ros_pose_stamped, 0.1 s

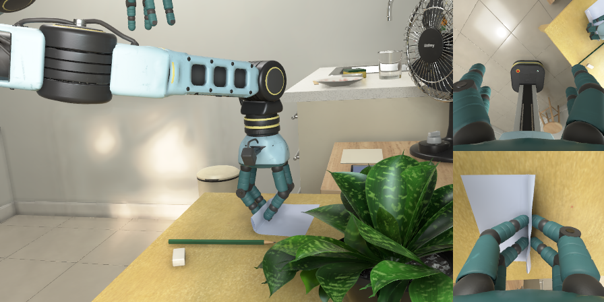R 618 -295 18, 0 0 -100, -66 76 0, 0, tips 19 -6 131, 19 9 131, -19 8 131, -19 -7 132. L 547 -6 360, 0 0 -100, 0 -100 0, 112, tips 19 66 131, 19 -66 131, -19 -66 131, -19 66 131. Camera 196 -957 297, 46 86 -21, 87 -48 -8
right_pose: {position: {x: 0.6176, y: -0.2948, z: 0.0185}, orientation: {x: -0.350, y: 0.937, z: 0.001, w: 0.001}}
right_gripper: {position: 0.0000}
right_thumb: {thumb_x: 0.0186, thumb_y: -0.0064, thumb_z: 0.1313}
right_index: {index_x: 0.0186, index_y: 0.0086, index_z: 0.1314}
right_middle: {middle_x: -0.0186, middle_y: 0.0083, middle_z: 0.1315}
right_ring: {ring_x: -0.0186, ring_y: -0.0070, ring_z: 0.1317}
left_pose: {position: {x: 0.5471, y: -0.0062, z: 0.3601}, orientation: {x: -1.000, y: 0.000, z: 0.000, w: 0.001}}
left_gripper: {position: 0.1117}
left_thumb: {thumb_x: 0.0186, thumb_y: 0.0661, thumb_z: 0.1310}
left_index: {index_x: 0.0186, index_y: -0.0661, index_z: 0.1310}
left_middle: {middle_x: -0.0186, middle_y: -0.0661, middle_z: 0.1310}
left_ring: {ring_x: -0.0186, ring_y: 0.0661, ring_z: 0.1310}

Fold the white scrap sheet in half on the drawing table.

right_pose: {position: {x: 0.6172, y: -0.2944, z: 0.0186}, orientation: {x: -0.350, y: 0.937, z: 0.001, w: 0.001}}
right_thumb: {thumb_x: 0.0185, thumb_y: 0.0061, thumb_z: 0.1248}
right_index: {index_x: 0.0186, index_y: -0.0113, index_z: 0.1214}
right_middle: {middle_x: -0.0186, middle_y: -0.0105, middle_z: 0.1216}
right_ring: {ring_x: -0.0186, ring_y: 0.0120, ring_z: 0.1212}
left_pose: {position: {x: 0.5469, y: -0.0063, z: 0.3601}, orientation: {x: -1.000, y: 0.000, z: -0.001, w: 0.000}}
